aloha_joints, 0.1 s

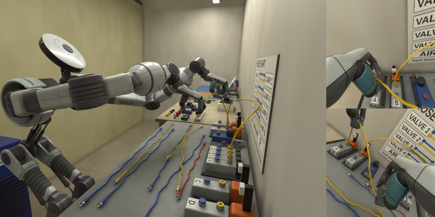R joints 138 16 -88 87 64 -78 66, 854 135 166, 6 0 -100, 99 13 6, 13, tips 24 34 133, 26 82 136, 9 54 93. L joints 110 37 -35 76 42 -88 44, 981 359 224, 19 -21 -96, -91 -40 -9, 0, tips 23 -50 134, 29 -64 136, 9 -56 79. Torso joints 280. Base. Camera 1027 -892 433, -30 93 -22, 95 32 1
[1.928, 0.650, -0.605, 1.334, 0.728, -1.535, 0.774, 0.00, 0.023, -0.050, 0.134, 0.029, -0.064, 0.136, 0.009, -0.056, 0.079, 2.403, 0.278, -1.536, 1.522, 1.119, -1.369, 1.153, 0.11, 0.024, 0.034, 0.133, 0.026, 0.082, 0.136, 0.009, 0.054, 0.093, 0.280, 0.000, 0.000, 0.000]

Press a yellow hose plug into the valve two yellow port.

[1.965, 0.653, -0.628, 1.413, 0.755, -1.617, 0.724, 0.00, 0.025, -0.057, 0.130, 0.030, -0.057, 0.132, 0.009, -0.056, 0.078, 2.388, 0.403, -1.511, 1.662, 1.173, -1.340, 1.060, 0.11, 0.024, 0.034, 0.133, 0.025, 0.082, 0.136, 0.009, 0.054, 0.093, 0.280, 0.000, 0.000, 0.000]
